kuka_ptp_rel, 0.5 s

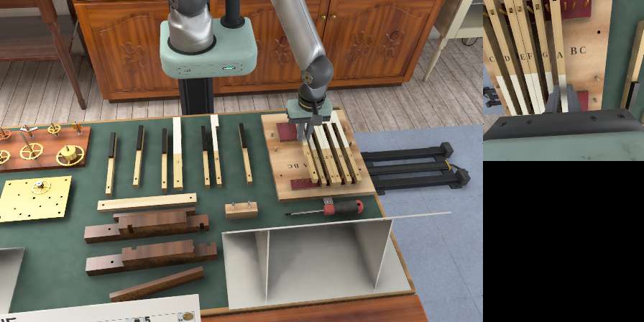R joints -32 38 2 100 -2 42 35, 483 294 71, 0 0 -100, 0 -100 0, 12. Torso joints 495. Base. Camera 1243 6 891, -64 9 -76, 12 99 2

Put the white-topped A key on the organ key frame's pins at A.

PTP_REL {A1 -0.03, A2 1.36, A3 -0.07, A4 0.03, A5 -0.05, A6 -1.39, A7 0.01}
GRIP(0.0)
